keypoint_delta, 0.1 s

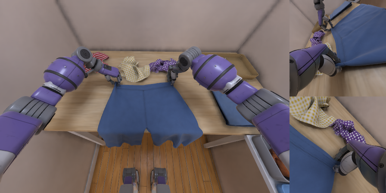R 166 492 421, 6 97 -25, -20 26 94, 10, tips 17 36 123, 25 61 126, 6 61 124, -10 42 60. L -178 487 406, 0 100 0, -98 0 -17, 0, tips 17 -44 122, 24 -57 126, 6 -53 124, -10 -43 56. Base. Head 0 57. Camera 1313, 0 84 54, 100 0 0

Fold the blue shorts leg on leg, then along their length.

R501499501508489464492509537t498477501i499516499m500517501r500499506 L499499501499500500499500500t500485493i497512495m499508496r500501501 E500500
